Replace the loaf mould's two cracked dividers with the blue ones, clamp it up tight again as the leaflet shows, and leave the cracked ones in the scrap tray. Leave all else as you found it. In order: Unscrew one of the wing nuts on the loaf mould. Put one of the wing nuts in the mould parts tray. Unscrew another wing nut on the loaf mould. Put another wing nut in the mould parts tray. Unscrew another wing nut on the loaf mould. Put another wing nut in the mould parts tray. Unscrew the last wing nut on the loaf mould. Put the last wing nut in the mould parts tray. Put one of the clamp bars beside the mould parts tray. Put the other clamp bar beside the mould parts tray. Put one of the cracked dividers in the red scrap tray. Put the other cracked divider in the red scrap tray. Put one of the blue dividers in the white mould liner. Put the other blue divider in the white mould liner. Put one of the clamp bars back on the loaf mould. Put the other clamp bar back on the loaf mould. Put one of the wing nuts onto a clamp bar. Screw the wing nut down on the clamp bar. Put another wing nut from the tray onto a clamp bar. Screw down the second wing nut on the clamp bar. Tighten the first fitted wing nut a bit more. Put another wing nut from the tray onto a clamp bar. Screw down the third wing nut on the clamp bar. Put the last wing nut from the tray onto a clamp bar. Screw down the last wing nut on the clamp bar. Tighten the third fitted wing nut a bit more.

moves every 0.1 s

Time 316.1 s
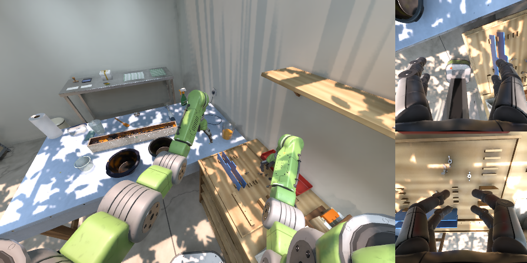C543 R601673345499600501540501409040t518472647i518528646m482528646r482472647e564623277 L497638380499600499600501505126t518574647i518426647m482426647r482574647e473601311

R538492460
R538493461
R536494462
R533495463500499500500
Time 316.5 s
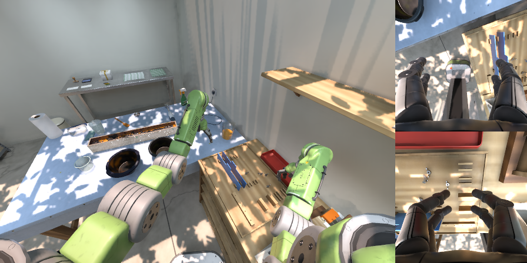C543 R617670329499600501541501409040t518472647i518528646m482528646r482472647e568622270 L497638380499600499600501505126t518574647i518426647m482426647r482574647e473601311

R532495465
R531495466
R530496466
R530497466
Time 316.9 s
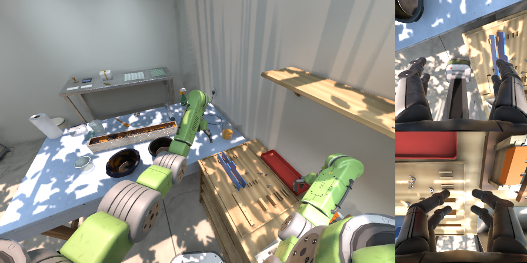C543 R630669315499600501541502409040t518472647i518528646m482528646r482472647e572620265 L496638380499600499600501505126t518574647i518426647m482426647r482574647e473601311

R531497467
R531497467
R530497466
R530497465
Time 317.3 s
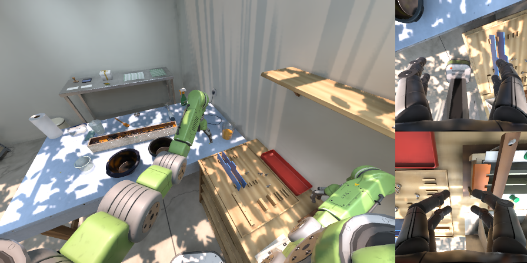C543 R644668301499600501541502409040t518472647i518528646m482528646r482472647e578618262 L496638380499600499600501505126t518574647i518426647m482426647r482574647e473601311

R530497465
R529497466
R523498472
R517499479
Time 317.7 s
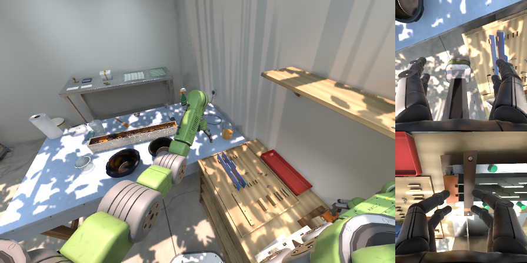C543 R656668288499600501541502409040t518472647i518528646m482528646r482472647e585616259 L496638380499600499600501505126t518574647i518426647m482426647r482574647e472601311

R508499489
R502499496
hold
hold
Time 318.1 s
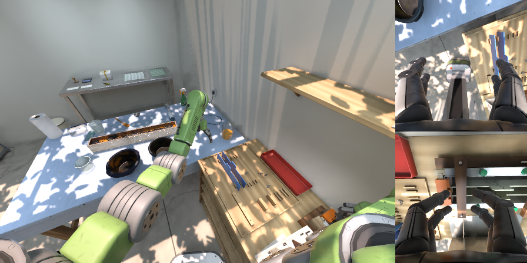C543 R658668286499600501541501409040t518472647i518528646m482528646r482472647e586615258 L496638380499600499600501505126t518574647i518426647m482426647r482574647e472601311

hold
hold
R499498499
R499497499
hold
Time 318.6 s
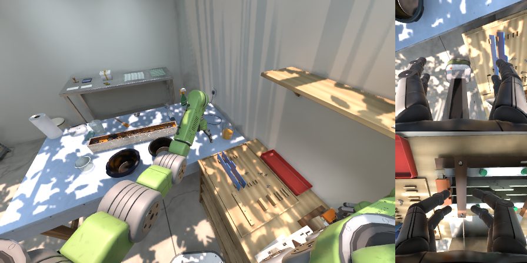C543 R658667286499600501541501409040t518472647i518528646m482528646r482472647e586615258 L496638380499600499600501505126t518574647i518426647m482426647r482574647e472601311

hold
hold
Rt500496501i500504501m500504501r500496501
Rt500477503i500523503m500523503r500477503
Rt500451496i500550496m500550496r500450496
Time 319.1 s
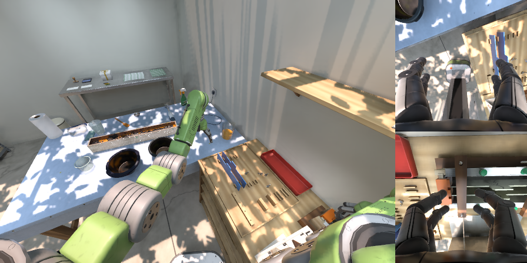C543 R658667286499600501541501409065t518459649i518540649m482540649r482460649e586615258 L496638380499600499600501505126t518574647i518426647m482426647r482574647e473601311

Rt500439484i500562485m500563485r500439486
Rt500450478i500553479m500554479r500447479
hold
hold
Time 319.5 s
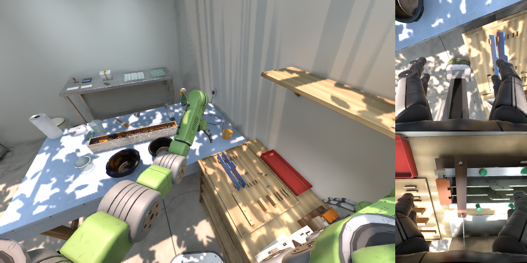C543 R658667286499600501541501409126t518408635i518599630m482600630r482401631e586615258 L496638380499600499600501505126t518574647i518426647m482426647r482574647e472601311

hold
Rt500492493
R499499498500502500500t500510507i500489507m500487508r500512508
R499499498500506500500t500506505i500495503m500493504r500506504
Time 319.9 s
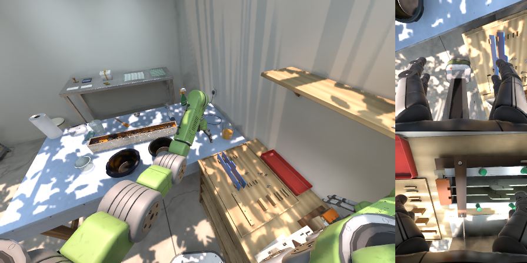C543 R658667286499600501539501408126t518404632i518596633m482596633r482403633e586615258 L496638380499600499600501505126t518574647i518426647m482426647r482574647e472601311

R499500498500511500500t500502501i500499500m500499501r500501501
R500500498500515500500t500496496i500505497r500496497
R500501498500518499500
R500501497500519499500
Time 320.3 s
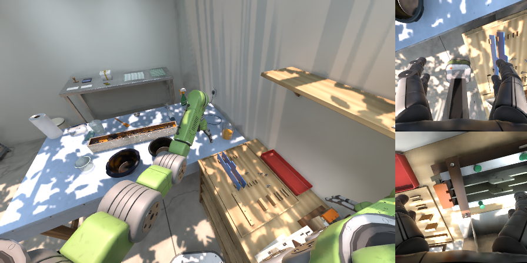C543 R658668285500600501518501402126t518402630i518599631m482599631r482402631e587617258 L496638380499600499600501505126t518574647i518426647m482426647r482574647e472601311

R500501497500520500500
R500501497500520500500
R500502497500519500500
R500501497500519500500
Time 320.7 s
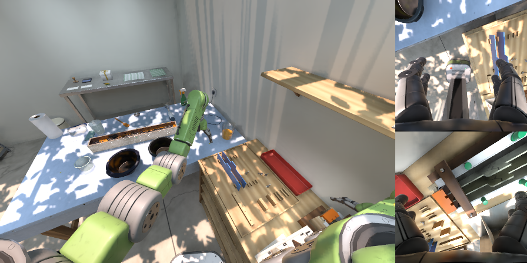C543 R659669284500600501489501401126t518402629i518599631m482599631r482401631e587618258 L496638380499600499600501505126t518574647i518426647m482426647r482574647e472601311

R500501497500519500500
R500501497500519500500
R499501497500519500500
R500501497500520500500
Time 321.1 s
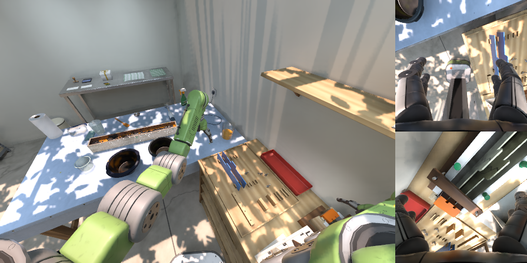C543 R660670284500600501462501408126t518402629i518599631m482599631r482401631e587620258 L496638380499600499600501505126t518574647i518426647m482426647r482574647e472601311

R500501497500520500500
R500501498500519500500
R500502497500519500500
R500502497500519499500
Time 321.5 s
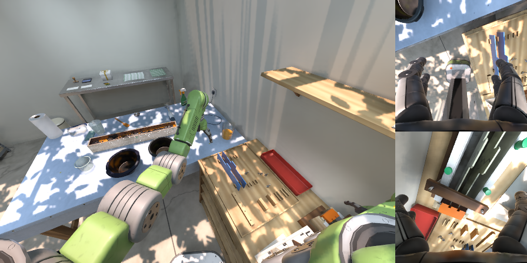C543 R660671283500600501437500422126t518402629i518599631m482599631r482401631e588621258 L496638380499600499600501505126t518574647i518426647m482426647r482574647e472601311

R500501497500519499500
R499501497500519500500
R499501497500519500500
R500501497500519500500
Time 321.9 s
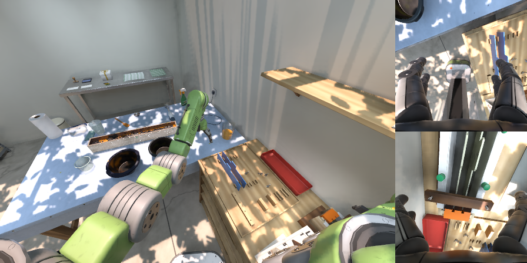C543 R660672282500600500418501443126t518402629i518599631m482599631r482401631e588623258 L496638380499600499600501505126t518574647i518426647m482426647r482574647e472601311

R500500498500518500500
R500501498500514500500
R499501498500509500500
hold
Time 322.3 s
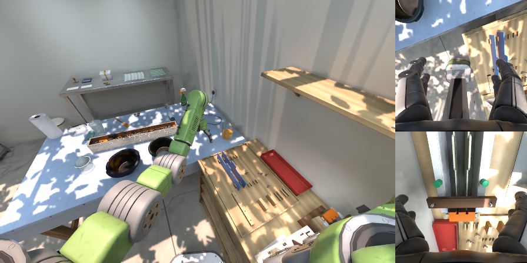C543 R661673282500600500409500459126t518402629i518599631m482599631r482401631e588624258 L496638380499600499600501505126t518574647i518426647m482426647r482574647e472601311

hold
hold
Re500493500
Re499488500
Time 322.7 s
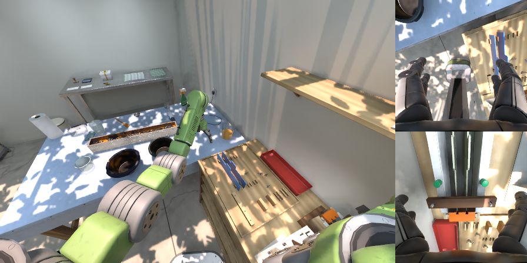C543 R661674282500600500409500459126t518402629i518599631m482599631r482401631e588624258 L496639380499600499600501505126t518574647i518426647m482426647r482574647e472602311

Re499486500 Le501500501
Re499487500
hold
hold
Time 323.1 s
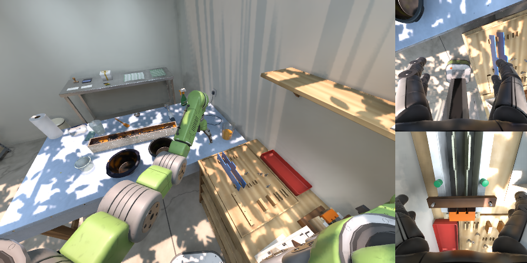C543 R661673282500600500409500459126t518402629i518599631m482599631r482401631e588619257 L496639380499600499600501505126t518574647i518426647m482426647r482574647e473601311

hold
hold
R499501499e501506501 Le501503502
R499505499
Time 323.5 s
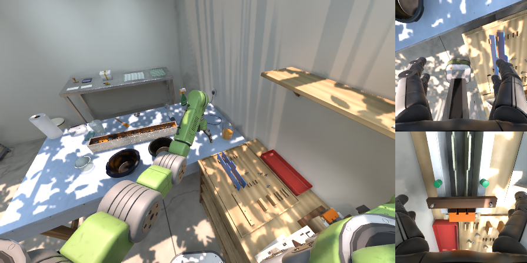C543 R661672282500600500409501459126t518402629i518599631m482599631r482401631e588618258 L496638380499600500600501505126t518574647i518426647m482426647r482574647e472600311

R499509499
R499511499
R498514498
R499513498
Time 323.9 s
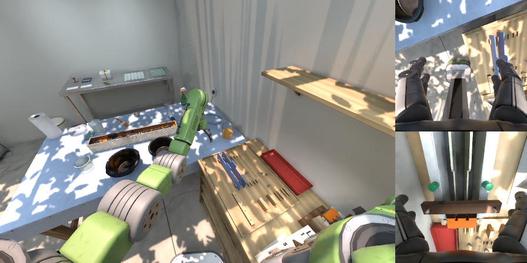C543 R661678282500600500409500459126t518402629i518599631m482599631r482401631e587621257 L496637380499600499600501505126t518574647i518426647m482426647r482574647e473601311

R499510498
R499507499
R499503499
hold
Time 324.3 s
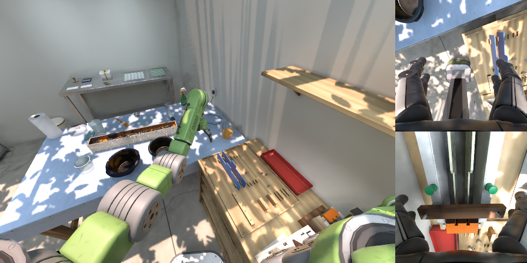C543 R661680281500600500409500459126t518402629i518599631m482599631r482401631e587622257 L496637380499600499600501505126t518574647i518426647m482426647r482574647e473601311

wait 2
Rt500505505i500494503m500495503r500506504
Rt500511509i500489507m500489506r500512507
Rt500507506i500489507m500489507r500511507
Rt500506505i500496503m500496502r500504502
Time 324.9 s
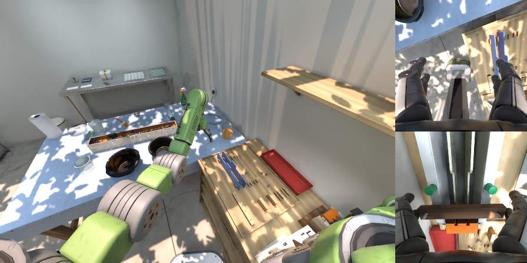C543 R661680281500600500409500459126t518410636i518591636m482592635r482409636e587622257 L496637380499600499600501505126t518574647i518426647m482426647r482574647e473601311

Rt500503502i500496502m500502498r500497498
Rt500502501i500494503m500497501r500506503
Rt500506502i500487506m500490505r500514507
Rt500510504i500481508m500482509r500521510
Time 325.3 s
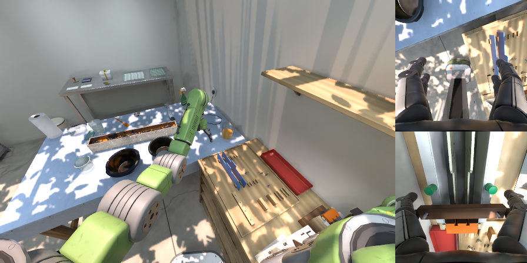C543 R661680281500600500409500459126t518414639i518584640m482592635r482410636e587622257 L496637380499600499600501505126t518574647i518426647m482426647r482574647e473601311

Rt500510505i500482507m500481510r500522510
Rt500507503i500487504m500482509
Rt500492497i500516494m500495504r500502502
Ri500519492
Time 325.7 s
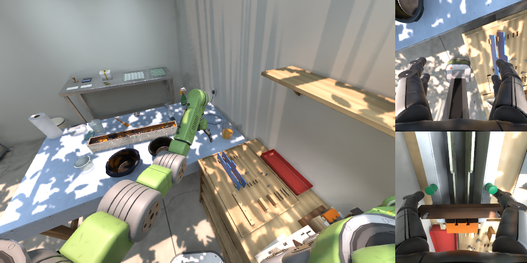C543 R661680282500600500409500459126t518422642i518569646m482591635r482411637e587622257 L496637380499600499600501505126t518574647i518426647m482426647r482574647e473601311

Rm500493505r500503503
Rr500505504
Rm500491506r500507505
Rm500491506
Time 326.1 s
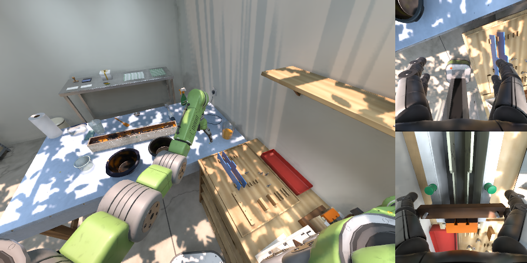C543 R661680282500600500409500459126t518413639i518586638m482591636r482409637e588622257 L496637380499600499600501505126t518574647i518426647m482426647r482574647e473601312

Rm500490506r500509505
Rt500502501m500492504
Rt500505503i500495503m500488506r500513507
Rt500510505i500487506m500481509r500520509
Rt500513506i500480508m500474511r500527511
R499500499t500511504m500474511r500527511
